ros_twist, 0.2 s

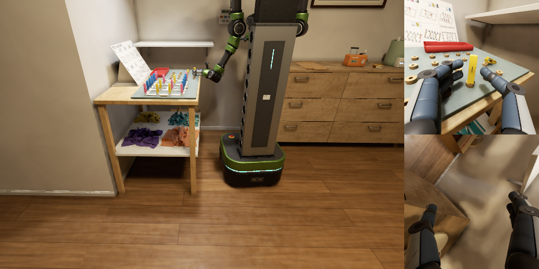R 391 36 969, 61 32 -73, 44 63 64, 126, tips 0 -75 146, 12 74 147, -12 74 147. L 262 441 811, 62 78 -1, 78 -62 2, 30, tips 0 25 146, 12 -23 147, -12 -23 147. Base. Camera -1490 520 1188, 88 -7 -48, -7 -100 0

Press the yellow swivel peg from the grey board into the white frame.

right_twist: {linear: {x: 0.000, y: 0.000, z: 0.000}, angular: {x: 0.00, y: 0.00, z: 0.00}}
right_gripper: {position: 0.126}
right_thumb: {thumb_x: 0.000, thumb_y: 0.000, thumb_z: 0.000}
right_index: {index_x: 0.000, index_y: 0.000, index_z: 0.000}
right_middle: {middle_x: 0.000, middle_y: 0.000, middle_z: 0.000}
left_twist: {linear: {x: 0.000, y: -0.001, z: 0.004}, angular: {x: 0.00, y: 0.00, z: 0.00}}
left_gripper: {position: 0.032}
left_thumb: {thumb_x: 0.000, thumb_y: 0.000, thumb_z: 0.000}
left_index: {index_x: 0.000, index_y: 0.000, index_z: 0.000}
left_middle: {middle_x: 0.000, middle_y: 0.000, middle_z: 0.000}
cmd_vel: {linear: {x: 0.000, y: 0.000}, angular: {z: 0.00}}
